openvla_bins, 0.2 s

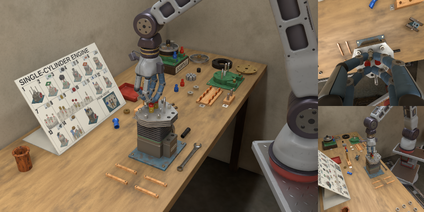R -29 -31 1094, 0 85 52, 66 -39 64, 7, tips 19 -12 146, 18 11 146, -18 6 144, -18 -6 144. Base. Camera 761, 0 -86 -52

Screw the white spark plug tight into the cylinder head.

123 130 125 128 205 175 0 128 130 127 128 126 127 128 126 127 128 130 127 128 128 128
